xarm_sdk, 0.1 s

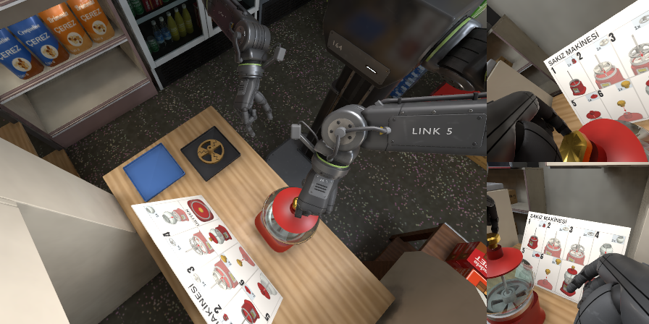R 442 -26 1163, -9 64 -77, 99 14 0, 37, tips 12 5 104, 12 74 106, 6 36 62, -9 34 55, -18 32 50. L 512 188 1168, -1 1 -100, -87 -48 1, 18, tips 13 -18 104, 12 -61 105, 6 -37 56, -8 -34 50, -17 -33 45. Base. Camera 682 199 1667, -25 -31 -92, -77 64 -1
right.set_servo_cartesian([442.2, -25.5, 1162.6, 179.8, -39.9, 98.4])
right.set_gripper_position(395)
right.move_thumb(12.3, 5.0, 104.4)
right.move_index(12.3, 73.8, 105.6)
right.move_middle(5.6, 36.3, 62.2)
right.move_ring(-8.8, 33.9, 55.3)
right.move_little(-17.8, 32.5, 50.0)
left.set_servo_cartesian([511.9, 187.5, 1167.5, 179.6, 0.7, -61.0])
left.set_gripper_position(186)
left.move_thumb(13.2, -18.3, 104.3)
left.move_index(12.3, -60.7, 105.3)
left.move_middle(5.6, -36.5, 55.6)
left.move_ring(-8.0, -33.8, 50.0)
left.move_little(-17.5, -32.7, 45.1)
base.move(0.0, 0.0, 0.0)

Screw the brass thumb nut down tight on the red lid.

right.set_servo_cartesian([443.0, -23.8, 1162.5, 179.8, -39.8, 98.4])
right.set_gripper_position(388)
right.move_thumb(12.2, 5.1, 104.4)
right.move_index(12.3, 73.9, 105.6)
right.move_middle(5.6, 36.3, 61.9)
right.move_ring(-8.8, 33.9, 54.8)
right.move_little(-17.8, 32.8, 49.4)
left.set_servo_cartesian([512.7, 189.2, 1166.8, 179.6, 0.1, -95.5])
left.set_gripper_position(26)
left.move_thumb(13.2, -29.8, 101.8)
left.move_index(14.3, -46.5, 101.8)
left.move_middle(5.6, -36.5, 54.5)
left.move_ring(-8.0, -33.8, 48.6)
left.move_little(-17.5, -33.7, 43.4)
base.move(0.1, 0.0, 0.0)
